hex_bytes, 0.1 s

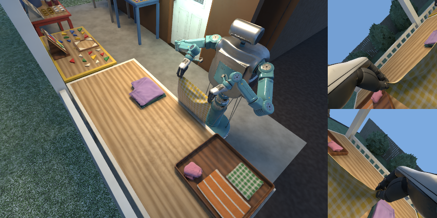R 163 854 1039, -18 97 -19, -68 -26 -69, 0, tips 14 39 125, 23 49 125, 4 48 125. L 349 857 793, -22 97 -13, 85 26 47, 0, tips 14 -40 125, 21 -49 125, 4 -49 126. Base. Camera 1970, 3 77 64, 100 -4 0

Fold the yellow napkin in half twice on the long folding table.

7E787C866800800800FFF8008008008008008008008008007EA781857800800800FFF800800800800800800800800800800800800
